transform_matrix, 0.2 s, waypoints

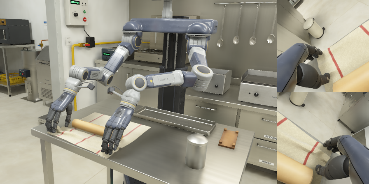R 700 -141 22, -1 0 -100, 100 0 -1, 54, tips 16 37 125, 21 106 124, 4 106 125, -12 106 122, -27 101 104. L 699 135 23, -1 0 -100, -100 0 1, 55, tips 16 -36 124, 21 -106 124, 4 -106 125, -12 -107 122, -28 -103 103. Base. Camera 1314 612 448, -82 -51 -28, -53 85 3
right matrix: -0.004 1.000 -0.013 0.700 1.000 0.004 -0.001 -0.141 -0.001 -0.013 -1.000 0.022; gripper: 0.054; thumb: 0.016 0.037 0.125; index: 0.021 0.106 0.124; middle: 0.004 0.106 0.125; ring: -0.012 0.106 0.122; little: -0.027 0.101 0.104
left matrix: 0.002 -1.000 -0.011 0.699 -1.000 -0.002 -0.003 0.135 0.003 0.011 -1.000 0.023; gripper: 0.055; thumb: 0.016 -0.036 0.124; index: 0.021 -0.106 0.124; middle: 0.004 -0.106 0.125; ring: -0.012 -0.107 0.122; little: -0.028 -0.103 0.103
base: 0.000 0.000 0.000

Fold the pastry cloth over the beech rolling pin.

right matrix: -0.004 1.000 -0.013 0.699 1.000 0.004 -0.001 -0.139 -0.001 -0.013 -1.000 0.014; index: 0.021 0.105 0.125; middle: 0.004 0.106 0.126; little: -0.028 0.104 0.102
left matrix: 0.003 -1.000 -0.011 0.699 -1.000 -0.003 -0.003 0.134 0.003 0.011 -1.000 0.016; index: 0.021 -0.106 0.125; ring: -0.012 -0.106 0.122; little: -0.028 -0.105 0.103
